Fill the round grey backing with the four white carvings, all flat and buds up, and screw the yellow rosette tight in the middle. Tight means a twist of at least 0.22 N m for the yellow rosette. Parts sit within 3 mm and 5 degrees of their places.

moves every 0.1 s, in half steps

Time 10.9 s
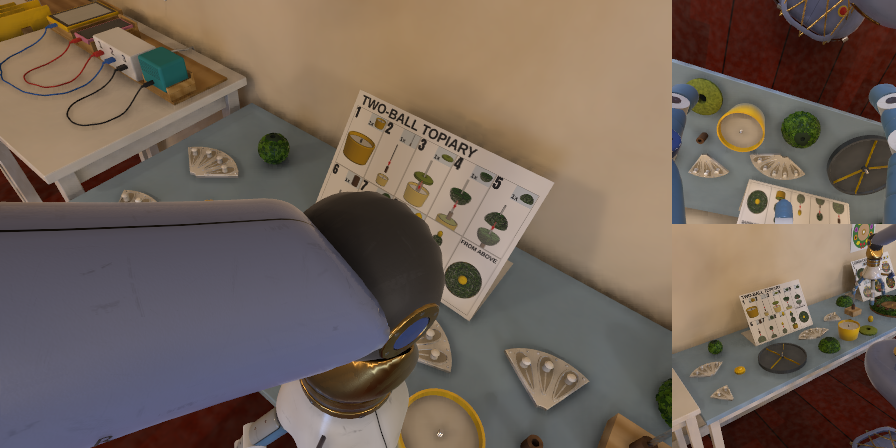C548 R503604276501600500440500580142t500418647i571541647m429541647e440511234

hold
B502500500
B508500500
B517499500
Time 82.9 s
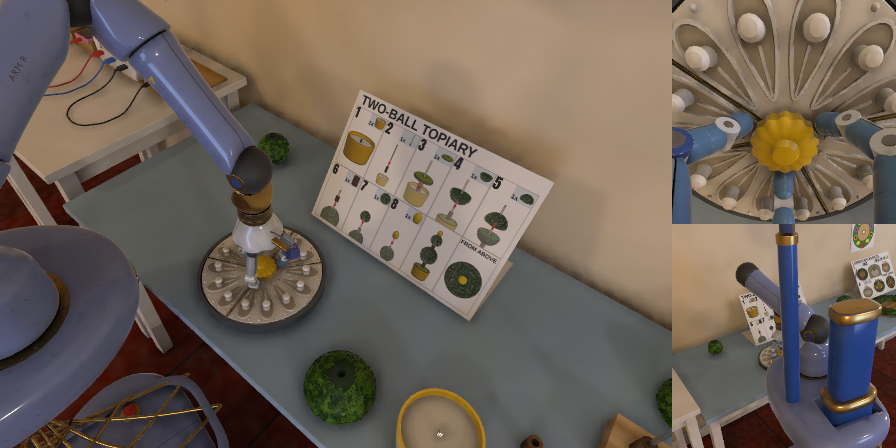C548 R470677379500600500405500468060t500462646i532519646m466519646e417554395

R500500500500494500500t500498500i502501500m499501500
R500500500500472500500
R500500500500442500500
R500498500501412498500e509488489
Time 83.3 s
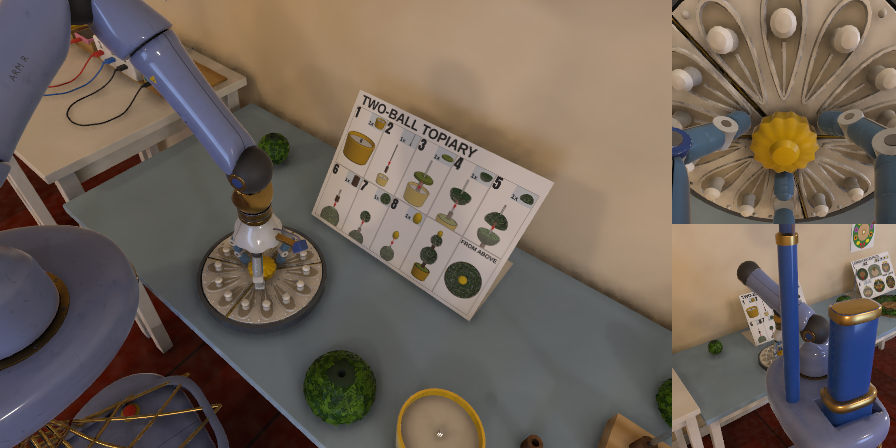C548 R470678379500600500419500441063t500461646i534520646m466520646e419553394

R499498502501394498500
R497500501501384498500
R500500500500384500500
R500498500500384500500
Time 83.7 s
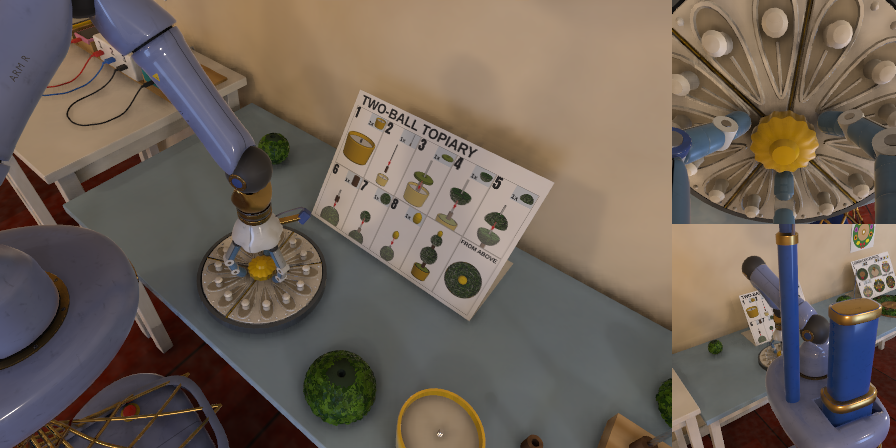C548 R470677380500600500493500400063t500461646i534520646m466520646e422549390

R500500500500384500500
R500500500501384498500
R500500500501384498500e522482471
R498498499500382500500
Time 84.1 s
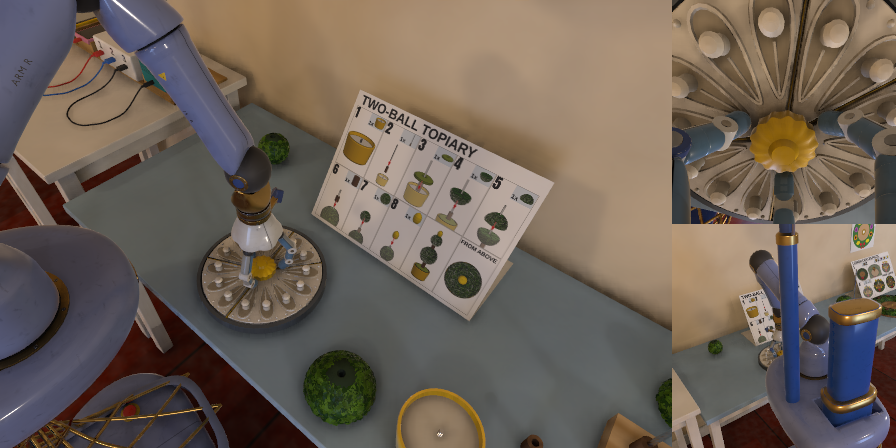C548 R469678380501600500572499431063t500461646i534520646m466520646e427545384

R498498499500382500500
R500498500502384501500
R500500500502384501500
R500500500500384500500
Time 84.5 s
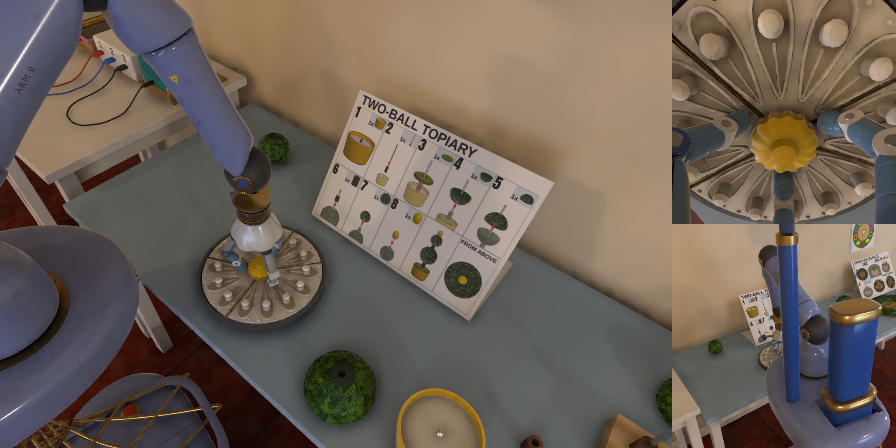C548 R469678380500600500599500512063t500461646i534520646m466520646e433542376

R500500500500384500500
R500498500500384500500
R500498500500384500500
R500500500500382500500
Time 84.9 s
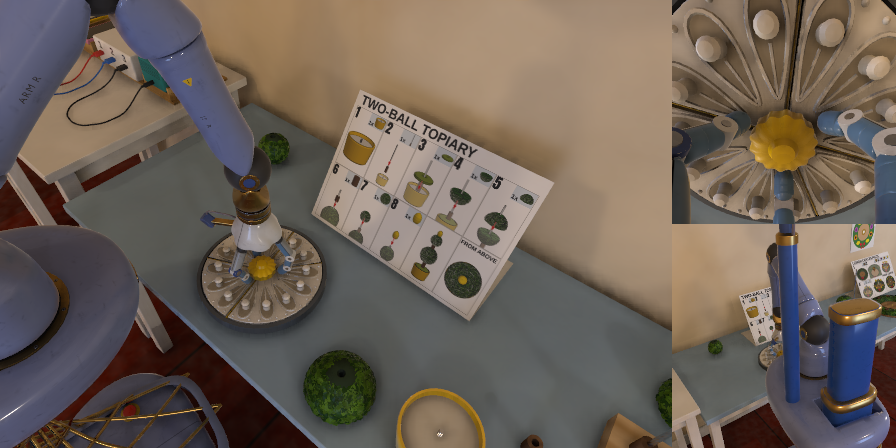C548 R469677380500600500554500584063t500461646i534520646m466520646e438540370

R500500500500384500500
R501500498500386500500
R500500500500384500500e514498478
R500500500500384500500
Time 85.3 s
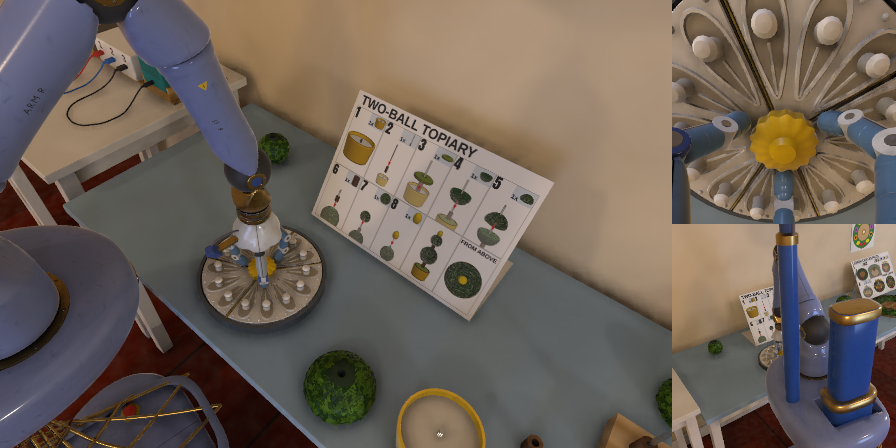C548 R469678380500600500470500595063t500461646i534520646m466520646e443539364

R498498499500384500500
R498498499500384500500
R500500500500384500500
R500500500500386500500
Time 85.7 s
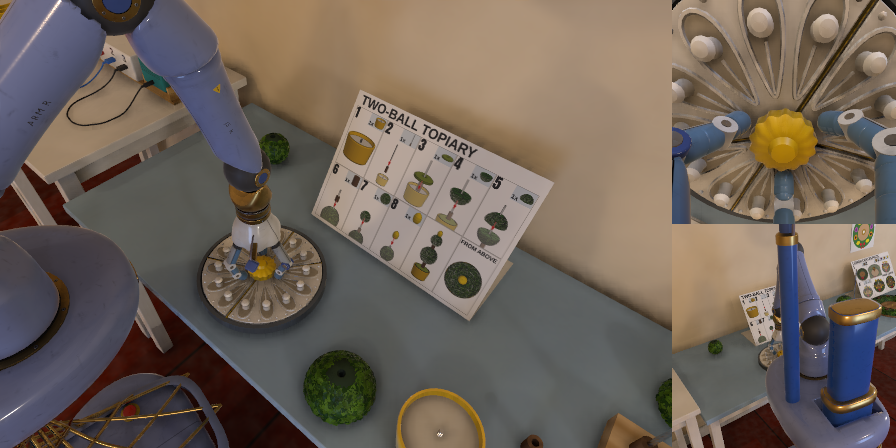C548 R469677381500600500407500537063t500461646i534520646m466520646e447539358

R500500500500392500500t500503500i497498500m503498500
R501500498500410500500t500504500i496497500m504498500
R501500498500438500500m504498500
R500500500500468500500t500504500i496498500m504498500
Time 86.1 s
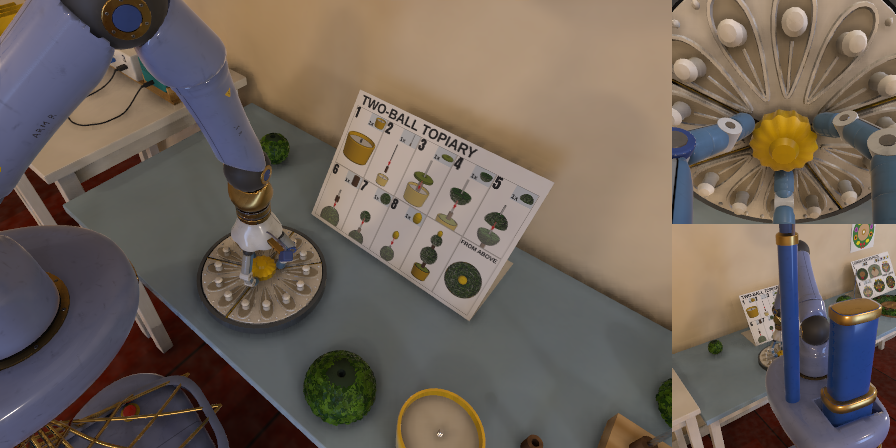C548 R469677380500600500402500479055t500465646i530517646m469518646e450540353

Rt500504500i496498500m504498500
Rm504498500
Rt500499500i501500500m501499500
R500500500500506500500t500504499i493496498m506496498e494498508
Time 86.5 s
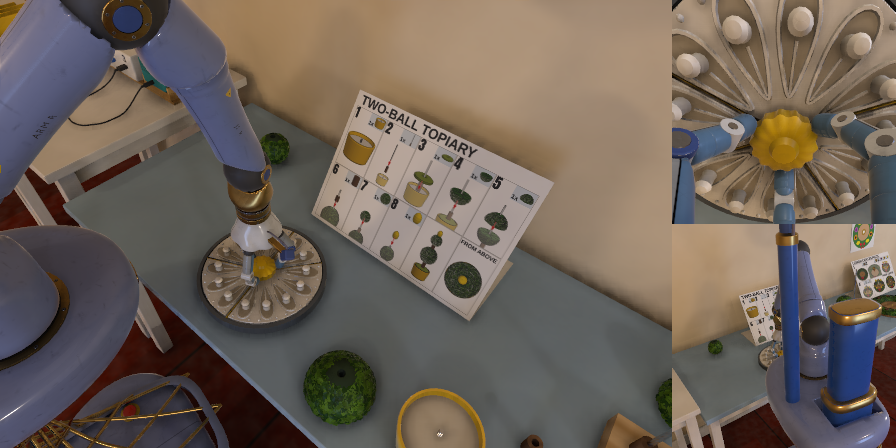C548 R469677380500600500402500478052t500466646i530517647m471517647e450540352

R500500500500526500500t500511497i485491495m514492495
R500500500500552500500t500517494i479488491m521488491
R501500498500578500500
R501498498500596500500m519488492
